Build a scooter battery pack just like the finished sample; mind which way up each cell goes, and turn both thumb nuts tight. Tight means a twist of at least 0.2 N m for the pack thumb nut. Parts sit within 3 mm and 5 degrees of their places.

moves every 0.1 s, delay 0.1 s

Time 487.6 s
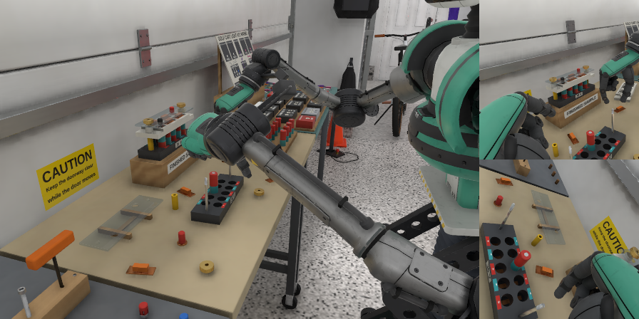C523 R495579479498600500413498450018t515524624i515570626m507544573r490540565l479539559e584571522 L493562407517576563568537437072t515512623i515394624m506457574r490460566l479461560e560563310

R525506554
R525506554
R524506554
R524507554
R524507554
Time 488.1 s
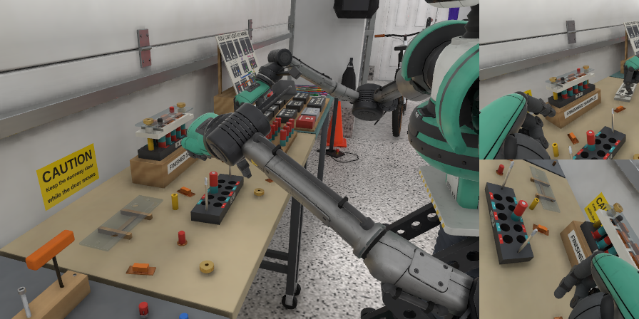C523 R508582506499600500413499450018t515524624i515570626m506544574r490540566l479540559e603568534 L492562407517576563568537437072t515512623i515394624m506457574r490460566l479461560e560563310

R525507553500500499500
R524506551
R520505542
R515504531
R508502517
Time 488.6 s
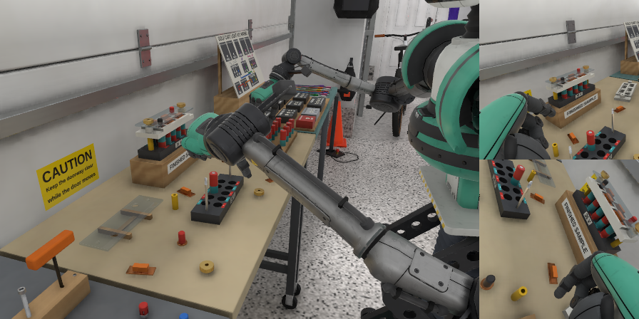C523 R519585532499600500413499450018t515524624i515570626m506544574r490540566l479540559e618564539 L493562407517576563568537437072t515512623i515394624m506457574r490460566l479461560e560563310

hold
hold
R500500500
hold
hold
R499505499
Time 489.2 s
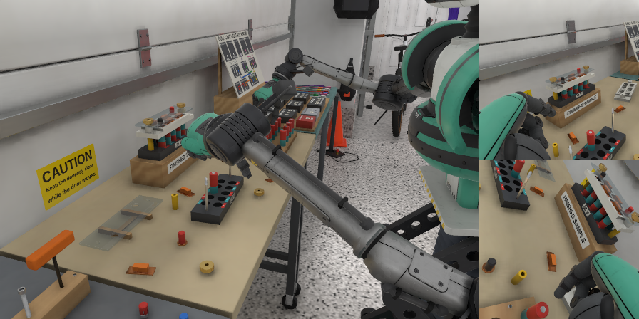C523 R521586536500600500413500450018t515524624i515570626m506544574r490540566l479540559e620563540 L492562407517576563568537437072t515512623i515394624m506457574r490460566l479461560e560563310

R498511498500500499500
R499517497
R499519498
R500518498
R500514499
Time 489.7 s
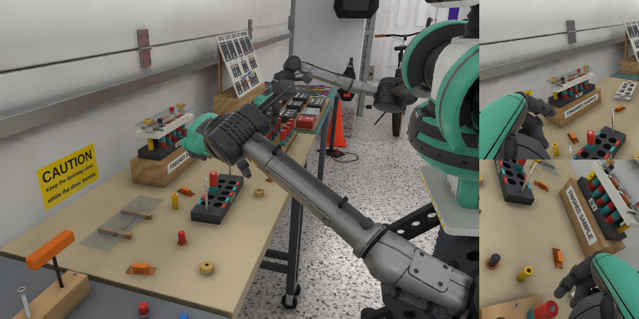C523 R521593535501600500413500450018t515524624i515570626m506544574r490540566l479540559e620564539 L492562407517576563568537437072t515512623i515394624m506457574r490460566l479461560e560563310

R500508500
hold
hold
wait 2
R500500500t500501500i500498500 L500493502502500500500t500499500i500505501
R499501500t500505500i500494500 L500488505504500499500t500494502i500512502
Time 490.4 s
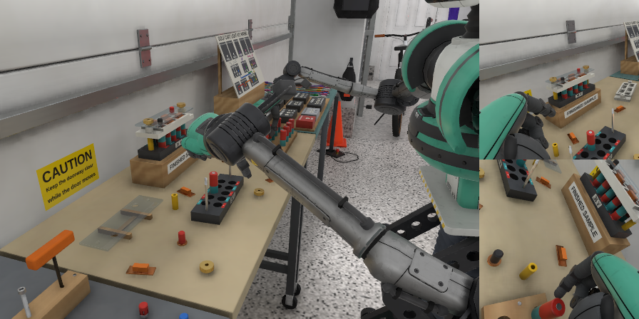C523 R521596535501600500413500450018t515524624i515570626m506544574r490540566l479540559e620566538 L493562407517576563568537437072t515512623i515394624m506457574r490460566l479461560e560563310

L501489512509500498500t500489501i500517501
Rt500505500i500494500 L502494518514500496500t500485501i500514501
Rt500505500i500494500 L503497522518500495500i500512500
Ri500494500 L503497522518500495500t500490500i500513500
Rt500504499i500494498 L503497523518500495500t500488500i500511500
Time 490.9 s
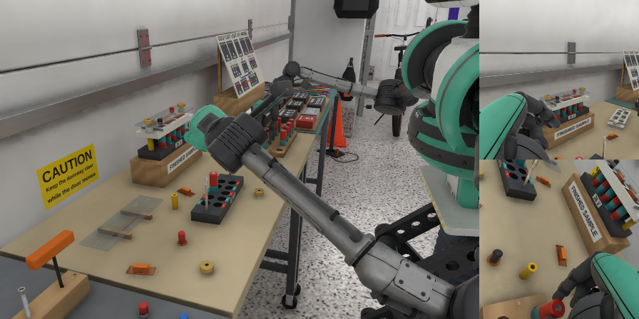C523 R520596535501600500413500450009t515530625i515563626m506544574r490540566l479540559e620566538 L493557415521560577570546445045t515496625i515416626m506457574r490460566l479461560e560570314

Rt501515495i502484494m500500498r500500498l500500498 L503497523518500495500t500488500i500511500
Rt503526490i505475489m500500497r500500497 L502497524519500495500t500490500i500505500
R501498500t503530487i505472487l500500497 L503497524519500495500t500491500i500504500
R501490500t503530488i506472487m500500497r500500497 L503498524518500496500t500499499i500505499
R500480500t503529488i506471487m500500497r500500497l501501498 L503498524518500496500t501490498i501515497m500500498r500499498l500500498e508525531
